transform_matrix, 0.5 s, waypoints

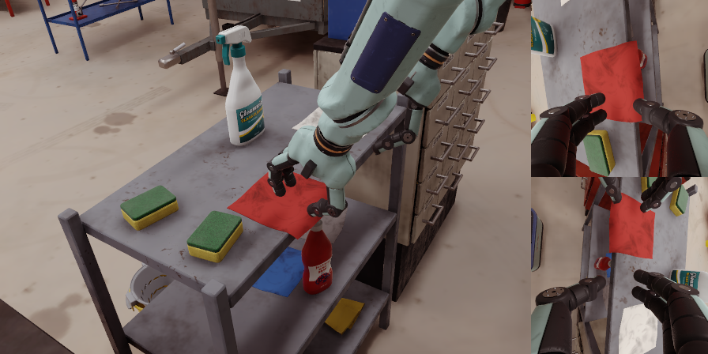R 560 -169 997, 47 26 -84, 87 1 49, 44, tips 0 -34 176, 15 32 178, -15 32 178. L 601 20 956, 47 -18 -86, -88 3 -48, 44, tips 0 34 176, 15 -32 178, -15 -33 178. Camera 217 606 1478, 51 -65 -56, -82 -57 -8
right matrix: -0.136 0.871 0.472 0.560 0.967 0.012 0.256 -0.169 0.217 0.491 -0.844 0.997; gripper: 0.044; thumb: 0.000 -0.034 0.176; index: 0.015 0.032 0.178; middle: -0.015 0.032 0.178
left matrix: -0.118 -0.877 0.467 0.601 -0.982 0.033 -0.185 0.020 0.147 -0.480 -0.865 0.956; gripper: 0.044; thumb: 0.000 0.034 0.176; index: 0.015 -0.032 0.178; middle: -0.015 -0.033 0.178

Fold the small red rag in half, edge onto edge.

right matrix: -0.227 0.685 0.692 0.570 0.951 0.003 0.308 -0.088 0.209 0.728 -0.653 0.954; gripper: 0.045; middle: -0.015 0.033 0.178
left matrix: -0.220 -0.694 0.685 0.575 -0.954 0.007 -0.300 0.041 0.204 -0.720 -0.664 0.946; gripper: 0.045; thumb: 0.000 0.035 0.176; index: 0.015 -0.033 0.178
